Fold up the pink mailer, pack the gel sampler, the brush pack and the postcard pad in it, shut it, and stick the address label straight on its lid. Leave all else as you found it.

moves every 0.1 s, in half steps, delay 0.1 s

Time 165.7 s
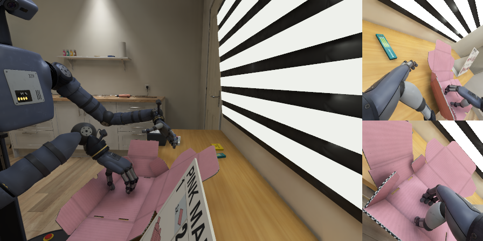C513 R449588382499600497600501504042t514517624i520572624m504576625r488577622l473579609e382566319 L474563440465537414407475527096t517536608i521370607m504370609r487370605l469376584e390553500

L504498500500502500500t498495504i500508506m500507506r500508506l502505506
L504486498506510498500t498488509i500513510m500512510r500513510l503509510
L506474494510516495500i500512510m500512510r500513510l502510510
L505466490512518493500t500491507i500511509m500513509r500512509l501511510
L505464488511520491500t500494504i500512508m500513508r500512508l500511509
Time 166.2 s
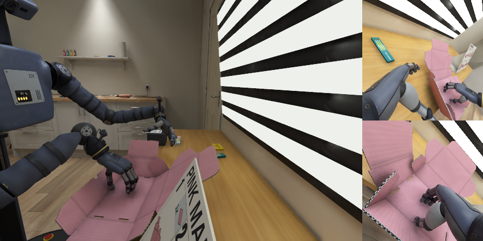C513 R449588382499600497600501504042t514517624i520572624m504576625r488577622l473579609e382566319 L474559439459542419409476533096t515526615i521381617m504381618r487382615l472385594e394550500

L505464488513522491500i500514507m500513506r500513506l500510508
L505464488513524491500t500496501i500516505m500513503r500514503l501510506
L503464486515524491500t500495503i500513503m500512501r500513501l501510506
L503468484515526489500t500491504i500509501m500512500r500512500l500510505
L505476482515526489500t500492504i500512500m500512500r500511500l500511504
